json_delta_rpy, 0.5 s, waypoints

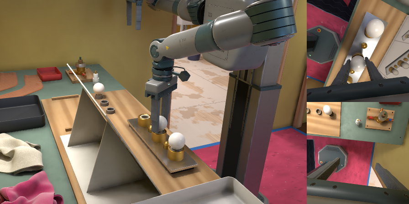R 335 -457 303, 0 0 -100, 0 -100 0, 128. L 491 259 89, 0 1 -100, 82 58 0, 50. Base. Camera 895 1105 567, -37 -84 -39, -92 39 4

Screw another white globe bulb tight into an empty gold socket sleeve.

{"right": {"position": {"x": 0.6, "y": -0.8, "z": -0.4}}, "left": {"position": {"x": -0.7, "y": -1.8, "z": -2.7}, "rotation": {"roll": -0.6, "pitch": 0.2, "yaw": -71.7}, "grip": 0.38}, "base": {"forward": -0.4, "left": -0.5, "turn_left": 0.0}}
